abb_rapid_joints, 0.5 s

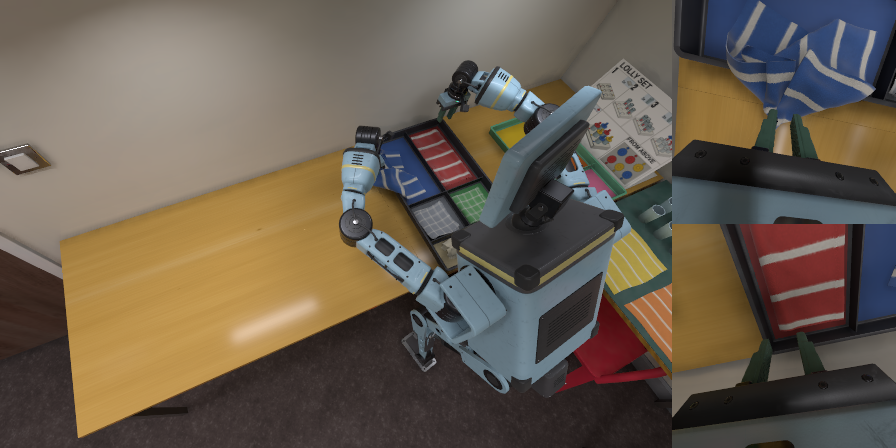R joints 138 24 -103 51 -76 91 -147, 684 -255 927, 4 0 -100, 12 99 0, 36. L joints 124 26 -81 71 -81 90 -51, 624 122 896, -3 -26 -96, -99 12 0, 20. Torso joints 306. Base. Camera 50 684 1943, 38 -27 -89, -51 -86 4
T_ROB_R: MoveAbsJ [138.0,24.1,-102.9,50.9,-76.5,91.3,-147.2], vmax, fine, tool0;
T_ROB_R: g_MoveTo 36.0;
T_ROB_L: MoveAbsJ [124.3,25.5,-80.7,70.5,-80.7,89.6,-51.3], vmax, fine, tool0;
T_ROB_L: g_MoveTo 20.1;
Set_torso [305.6];
Set_base [0.0,0.0,0.0];

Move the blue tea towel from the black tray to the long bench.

T_ROB_R: MoveAbsJ [138.0,24.1,-102.9,51.0,-76.5,91.3,-147.2], vmax, fine, tool0;
T_ROB_L: MoveAbsJ [125.3,25.1,-80.7,70.2,-80.5,90.8,-50.7], vmax, fine, tool0;
T_ROB_L: g_MoveTo 30.1;
Set_base [0.0,0.1,0.0];
